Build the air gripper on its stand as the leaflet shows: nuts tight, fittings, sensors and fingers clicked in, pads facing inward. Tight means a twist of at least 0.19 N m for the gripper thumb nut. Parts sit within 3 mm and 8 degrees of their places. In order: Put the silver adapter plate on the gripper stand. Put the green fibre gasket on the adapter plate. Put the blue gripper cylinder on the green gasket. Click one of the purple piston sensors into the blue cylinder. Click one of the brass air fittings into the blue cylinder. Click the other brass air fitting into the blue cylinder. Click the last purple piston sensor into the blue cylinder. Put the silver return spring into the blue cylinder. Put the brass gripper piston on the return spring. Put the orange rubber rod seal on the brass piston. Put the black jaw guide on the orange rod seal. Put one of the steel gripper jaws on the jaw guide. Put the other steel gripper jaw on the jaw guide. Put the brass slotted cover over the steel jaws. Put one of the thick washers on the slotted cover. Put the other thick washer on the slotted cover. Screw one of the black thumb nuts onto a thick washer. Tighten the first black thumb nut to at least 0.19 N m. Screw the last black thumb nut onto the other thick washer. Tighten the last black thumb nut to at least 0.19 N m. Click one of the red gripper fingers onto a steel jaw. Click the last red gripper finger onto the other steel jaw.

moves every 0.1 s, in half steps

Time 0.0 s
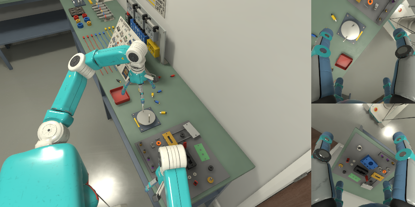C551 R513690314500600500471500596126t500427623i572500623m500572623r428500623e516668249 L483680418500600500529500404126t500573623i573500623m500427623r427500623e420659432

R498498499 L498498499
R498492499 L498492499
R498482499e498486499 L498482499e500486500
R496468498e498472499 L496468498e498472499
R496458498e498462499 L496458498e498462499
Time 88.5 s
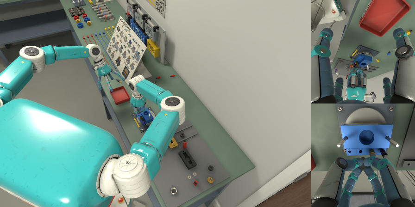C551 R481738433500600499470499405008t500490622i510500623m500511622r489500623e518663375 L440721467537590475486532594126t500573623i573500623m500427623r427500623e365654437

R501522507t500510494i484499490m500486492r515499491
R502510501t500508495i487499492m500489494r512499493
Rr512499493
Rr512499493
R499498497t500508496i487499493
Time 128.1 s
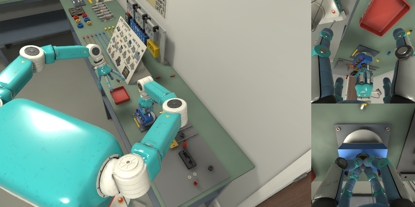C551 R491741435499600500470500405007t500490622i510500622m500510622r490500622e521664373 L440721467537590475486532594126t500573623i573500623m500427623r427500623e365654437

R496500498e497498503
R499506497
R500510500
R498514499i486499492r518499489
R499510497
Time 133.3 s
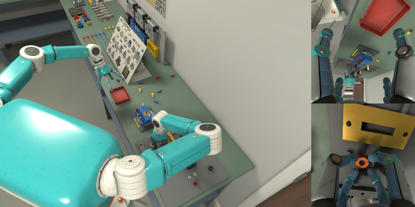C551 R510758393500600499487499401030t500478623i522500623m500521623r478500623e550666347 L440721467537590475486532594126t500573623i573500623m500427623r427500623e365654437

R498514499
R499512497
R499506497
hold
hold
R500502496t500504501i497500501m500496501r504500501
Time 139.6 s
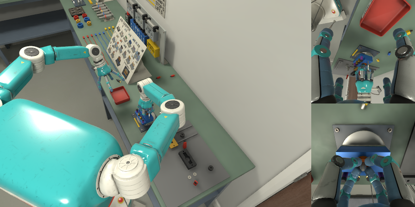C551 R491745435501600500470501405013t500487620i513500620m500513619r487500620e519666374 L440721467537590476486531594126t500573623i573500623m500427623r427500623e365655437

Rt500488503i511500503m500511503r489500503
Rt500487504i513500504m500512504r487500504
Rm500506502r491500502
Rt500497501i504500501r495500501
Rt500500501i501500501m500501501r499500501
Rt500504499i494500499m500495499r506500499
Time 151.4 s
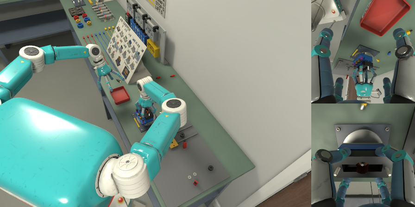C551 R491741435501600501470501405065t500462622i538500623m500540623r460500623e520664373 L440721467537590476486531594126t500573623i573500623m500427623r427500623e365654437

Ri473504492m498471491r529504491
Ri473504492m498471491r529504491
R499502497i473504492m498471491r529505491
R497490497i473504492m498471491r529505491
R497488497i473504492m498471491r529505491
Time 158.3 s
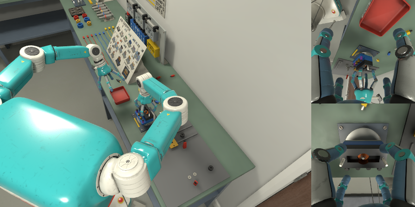C551 R490734435501600499470500405081t500453623i547500623m500547623r453500623e522660374 L440721467537590475486532594126t500573623i573500623m500427623r427500623e365654437

R501458498
R501480498
hold
hold
R498496499
Rt500499500i503500500m500502500r497500501
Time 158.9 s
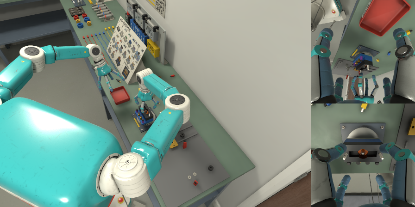C551 R491729435501600499470500405081t500453624i547500623m500547623r453500623e523657373 L440721467537590475486532594126t500573623i573500623m500427623r427500623e365654437

Rt500492501i512500500m500508501r487500501
Rt500485502i530500497m500517502r470500497
Rt500481500i537500492m500521500r464500491
Rt500485499i532500488m500517499r469500488
Rt500489498m500510498
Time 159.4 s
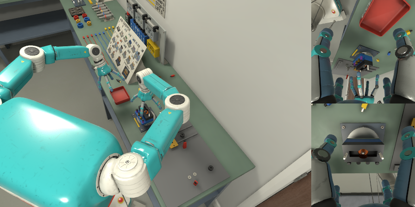C551 R491729435501600499470500405126t500431624i587500616m500570624r413500616e523657374 L440721467537590475486532594126t500573623i573500623m500427623r427500623e365654437

Ri511500492r490500493
Ri507500495r494500495
Ri505500496r495500496
R502498490500504500500t500509500m500492500r496500497
R506500476502510501500t500512500m500488500
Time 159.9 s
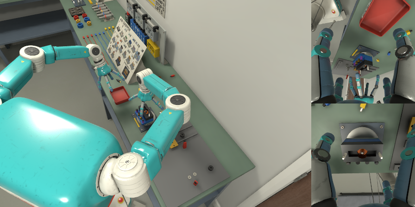C551 R491729434501600499468500405122t500432624i594500610m500568624r404500609e523657373 L440721467537590475486532594126t500573623i573500623m500427623r427500623e365654437

R511504450502520501500t500511500m500489500e544494474
R517506422500530500500t500508500m500489500e562488460
R519506399499542502500t500507500m500489500e572492447
R520504382501550503500t500506500m500489500e578492434
R521506378502552501500t500505500m500489500
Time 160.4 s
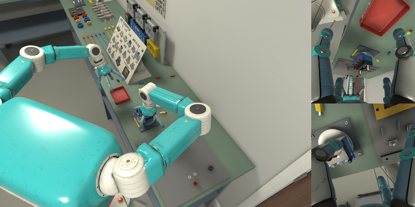C551 R496731410500600501436501423092t500446624i594500611m500550623r404500608e540655361 L440721467537590475486532594126t500573623i573500623m500427623r427500623e365654437

R524512382499550502500t500506500m500489500
R522522402499542502500t500507500m500489500
R517534427497532501500t500508500m500488500
R510542454497520501500t500508500m500488500
R504542480t500507500m500487500
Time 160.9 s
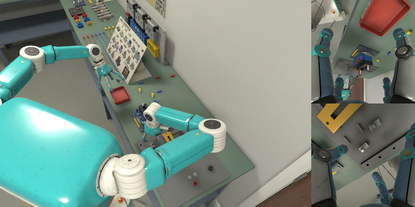C551 R500740389499600500416499445064t500457624i594500611m500534624r404500608e551658346 L440721467537590475486532594126t500573623i573500623m500427623r427500623e365654437

R501532494500502500500t500511500m500487500
R499518497t500512500m500487500
R501506498t500513499m500494499
R500500500t500513499m500494499
Rm500498499
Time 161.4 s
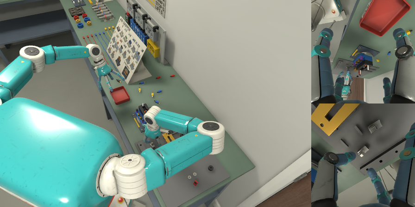C551 R500744389499600500416499446032t500475623i594500611m500520623r404500608e551662346 L440721467537590475486532594126t500573623i573500623m500427623r427500623e365654437

Rt500508497i502500499m500485494r502500502
Rt500502500i503500497m500499500r500500501
Rt500505498i502500498m500494497
Rt500516492i498500502m500481488r503500502
R501500498t500500501i501500499m500501501r500500499
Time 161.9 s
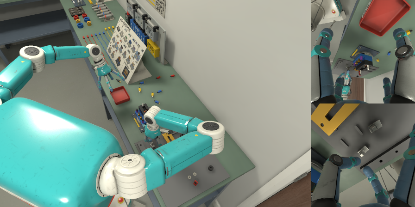C551 R500744390499600500416500445003t500489618i595500610m500505616r407500611e551662346 L440721467537590475486532594126t500573623i573500623m500427623r427500623e365654437

R500506500t500505498i498500502m500491496r500500499
R499516502501502498500t500493505i501500499m500514507r498500498
R499528502i503500498r498500498
R500536500m500512505r498500498
R502538501t500498501
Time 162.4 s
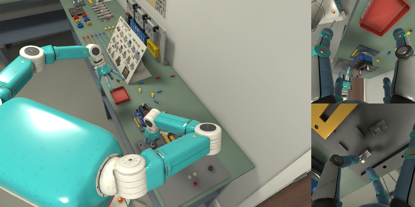C551 R501752390500600500416500446022t500482623i596500609m500517622r410500614e549665347 L440721467537590475486532594126t500573623i573500623m500427623r427500623e365654437

R500532500i501500499
R499518497r496500497
R498508499
hold
R499498497r497500497
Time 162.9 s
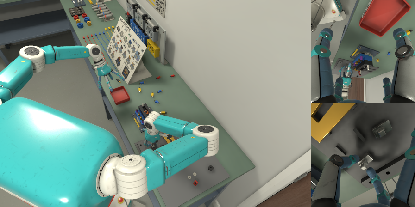C551 R501756391500600500416500446024t500482623i597500608m500519623r407500611e548669347 L440721467537590475486532594126t500573623i573500623m500427623r427500623e365654437

Rr497500497
Rr497500497
R499496497
R498492499
R498492499
hold
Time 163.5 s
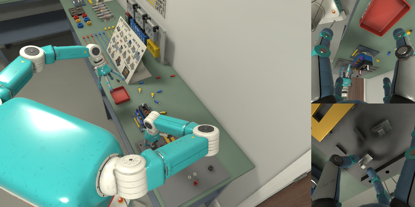C551 R500755390500600500416500446024t500482623i597500608m500519623r407500611e548668347 L440721467537590475486532594126t500573623i573500623m500427623r427500623e365654437

hold
Rt500504500m500497500r497500497
Rt500505500m500496500
Rt500505500m500496500
Rt500505500m500495500
Rt500505500m500495500
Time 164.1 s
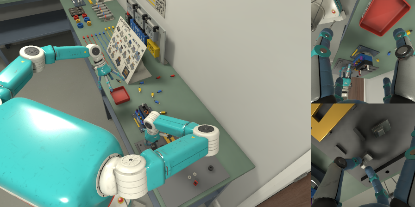C551 R500755390500600500416500446012t500488623i597500608m500514623r407500612e548668347 L440721467537590475486532594126t500573623i573500623m500427623r427500623e365654437

Rt500505500m500495500
Rt500505500m500495500
Rt500505500m500495500
Rt500504497i499500501m500493496
Rt500514490i496500504m500479485r499500499
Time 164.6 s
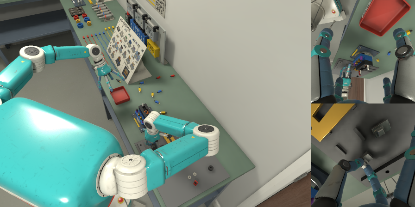C551 R500755390500600500416500446004t500492623i596500609m500510623r407500612e548668347 L440721467537590475486532594126t500573623i573500623m500427623r427500623e365654437

Rt500523482i495500504m500468473r501500501
Rt500525480i495500504m500467470r504500503
Ri495500504r504500503
R499494497i495500504r505500503
R498488499i495500504r505500503
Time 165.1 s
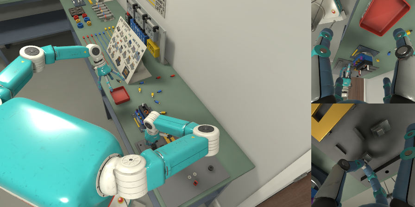C551 R500755390500600500416500446001t500494622i589500615m500508622r413500616e548668347 L440721467537590475486532594126t500573623i573500623m500427623r427500623e365654437

R500480500i494500504r505500503
R498460499t500523482r506500503
R499438497r506500503
R499418497i497500502r506500503e511448500
R496410498i496500502r505500503
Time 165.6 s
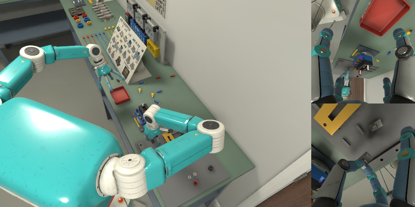C551 R500740390500600501416501446001t500494622i583500619m500508622r422500620e550661346 L440721467537590475486532594126t500573623i573500623m500427623r427500623e365654437

R494412513
R492422532498502499500
R489440554498504499500i498500501r501500500
R487460573500504500500i497500501
R484476596500506500500
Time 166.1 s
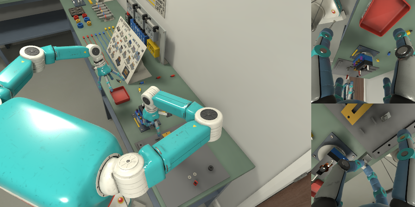C551 R498725404500600500414500449001t500494622i578500621m500508622r425500622e547651353 L440721467537590475486532594126t500573623i573500623m500427623r427500623e365654437

R480486609500506500500
R477494610502506501500i498500501
R481506597500506500500
R488518571501504498500
R492530547503502499500
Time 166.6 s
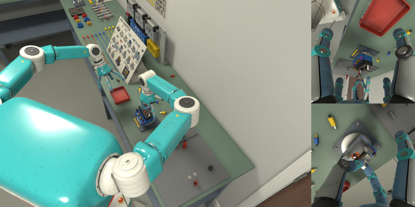C551 R493727430500600499412500453002t500494622i575500622m500508622r424500622e531655369 L440721467537590475486532594126t500573623i573500623m500427623r427500623e365654437

R497536523
R499534506e486518507
R498522499e496508500
R497510497e497504501
hold
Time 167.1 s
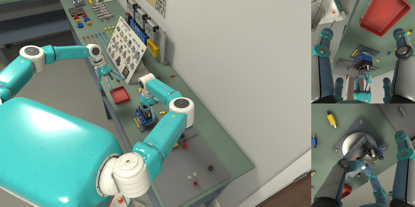C551 R493734432500600500412500453002t500494622i575500622m500508622r424500622e527660371 L440721467537590475486532594126t500573623i573500623m500427623r427500623e365654437

hold
hold
R500498500494502508500
R501498503486502518500
R503498503482500520500
R501500503485500519500
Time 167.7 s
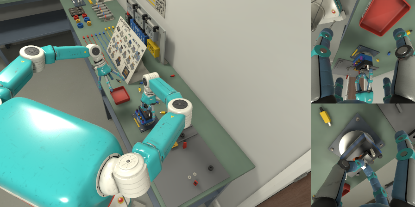C551 R493734432490599491412487454002t500494622i575500622m500508622r424500622e524662371 L440721467537590475486532594126t500573623i573500623m500427623r427500623e365654437

R501502503490500513500
R502504501
R502500501
R502498501502500496500
R500496500507500490500
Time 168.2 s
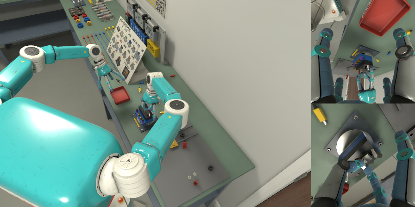C551 R494735433485598487413481455002t500494622i575500622m500508622r424500622e522664372 L440721467537590475486532594126t500573623i573500623m500427623r427500623e365654437

R495498496509500484500
R492498492511500481500m500470473
R492500492510500483500
R495500496505500489500
R500502496501500498500m500469472
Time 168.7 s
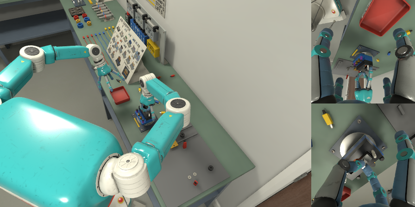C551 R493736432499600495411497454000t500495621i575500622m500507621r424500622e523662372 L440721467537590475486532594126t500573623i573500623m500427623r427500623e365654437

R499500497499500502500
hold
hold
R499496497
hold
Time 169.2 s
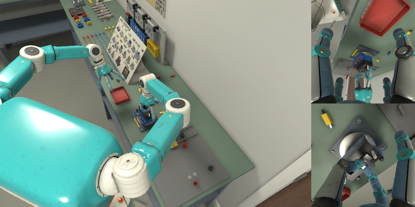C551 R493736432498600494411496454001t500494622i575500622m500508622r424500622e523662372 L440721467537590475486532594126t500573623i573500623m500427623r427500623e365654437

R499502497
R499506497
R500508496
R499506497
R499502497
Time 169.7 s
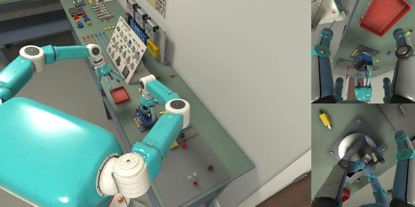C551 R493738432498600494411496454000t500495621i575500622m500507621r424500622e523663372 L440721467537590475486532594126t500573623i573500623m500427623r427500623e365654437

R499500497
hold
hold
R499500497t500512492m500482488
R499498497t500501500m500499500
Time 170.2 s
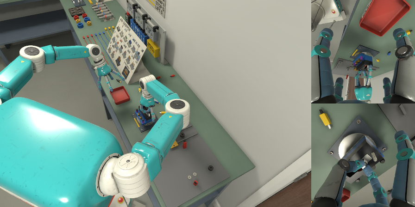C551 R493738432498600494411496454001t500494622i575500622m500508622r424500622e523663372 L440721467537590475486532594126t500573623i573500623m500427623r427500623e365654437

Rt500499500m500500499
R498498499t500498499m500501499
R498492499t500497499m500501499
R499482497m500501499
R501464494
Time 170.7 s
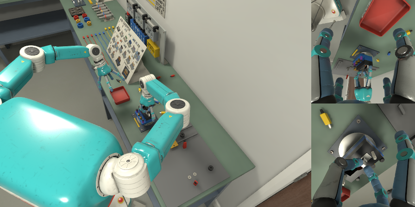C551 R492737432498600494411496454008t500490622i575500622m500511621r424500622e523662372 L440721467537590475486532594126t500573623i573500623m500427623r427500623e365654437

R503448488t500498500i506500497m500501500r494500497
R510448472501502498500t500497501i512500494m500503501r489500494
R522460451501504498500t500497501i512500493r488500493
R533482425503506499500t500497501i511500493m500503501r489500493
R540504406503508499500i508500494m500502501r491500493
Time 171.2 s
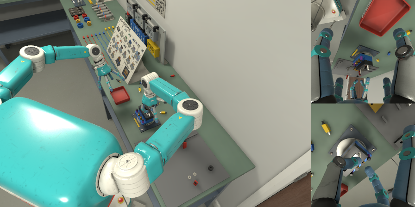C551 R497727422499600496410497456014t500486622i588500616m500514622r412500615e536656364 L440721467537590475486532594126t500573623i573500623m500427623r427500623e365654437

R545520393503510499500i508500494r492500494e575494426
R548524388502510501500m500501501
R548524388502508501500
R545526393503508499500i503500497r499500499
R535532406503506499500i502500498
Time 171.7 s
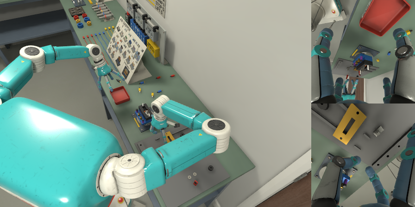C551 R510734392500600499407499464017t500485623i595500610m500515623r404500609e554655341 L440721467537590475486532594126t500573623i573500623m500427623r427500623e365654437

R524536427503506499500
R516536455i503500497
R509532475
R500522489
R496510498
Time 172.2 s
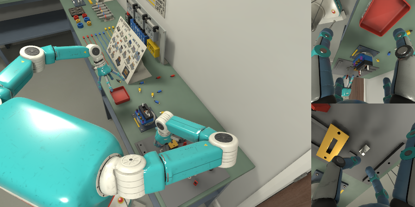C551 R514743381500600500406500467017t500485623i594500610m500515623r404500609e558659332 L440721467537590475486532594126t500573623i573500623m500427623r427500623e365654437

hold
hold
hold
R501502498t500496500m500503500
R502512496500498500500
R502526496500496500500m500503500
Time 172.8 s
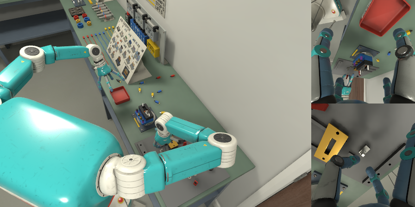C551 R513745381500600500406500466022t500482623i594500610m500517623r404500609e557660333 L440721467537590475486532594126t500573623i573500623m500427623r427500623e365654437

R501536498500496500500
R500540500
R500536500500498500500
R500522500
R497510497
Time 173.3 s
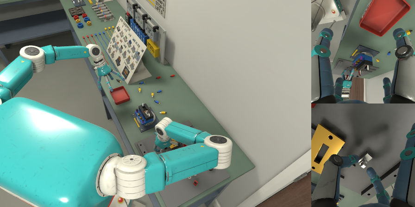C551 R514755381500600500407500464024t500481623i595500610m500519623r404500609e556666334 L440721467537590475486532594126t500573623i573500623m500427623r427500623e365654437

R499502497
hold
hold
hold
R498494499
R498492499
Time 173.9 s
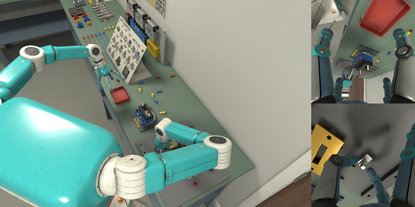C551 R513756381500600500407500464024t500481623i595500610m500519623r404500609e555666334 L440721467537590475486532594126t500573623i573500623m500427623r427500623e365654437

hold
R500494500
hold
hold
Rt500503500i502500498m500496500
Rt500504500m500495500
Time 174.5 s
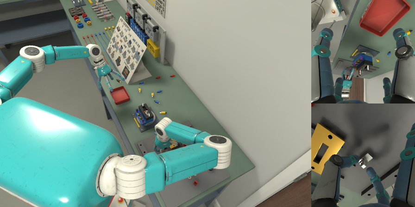C551 R513755381500600500407500464021t500483623i594500610m500517623r404500609e555666334 L440721467537590475486532594126t500573623i573500623m500427623r427500623e365654437

Rt500504500m500495500
Rt500504501i502500498m500494500
Rt500504501m500494500
Rt500505500m500494500
Rt500506499m500494499
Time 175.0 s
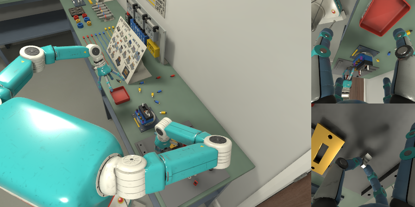C551 R513755381500600500407500464007t500489624i594500611m500510624r404500609e555666334 L440721467537590475486532594126t500573623i573500623m500427623r427500623e365654437

Rt500506499m500494499
Rt500505497m500492495
Rt500514490i500500499m500478484r504500503
Rt500523482i497500502m500467471r505500504
Rt500525480i495500504m500466468r505500504
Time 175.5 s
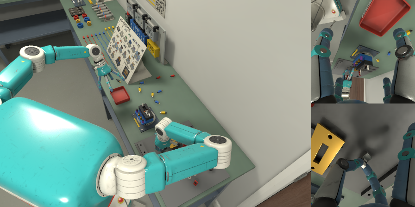C551 R513755381500600500407500464002t500492622i590500614m500507622r408500611e555666334 L440721467537590475486532594126t500573623i573500623m500427623r427500623e365654437

Rt500524481i496500503m500466469r505500504
R499494497i497500502r505500504
R499488497t500523482r506500504
R498476499r506500504
R500452500i501500499r506500504
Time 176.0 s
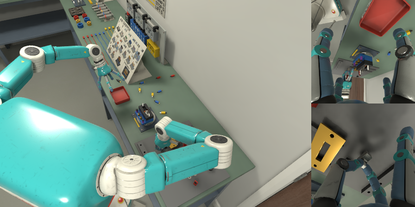C551 R513752381500600500407500464001t500492622i583500619m500507622r415500617e556665334 L440721467537590475486532594126t500573623i573500623m500427623r427500623e365654437

R501428498r506500503
R500410500500502500500r506500503
R495404502500508500500i503500498r505500503
R488418512500526500500r505500502
R483440523500546500500
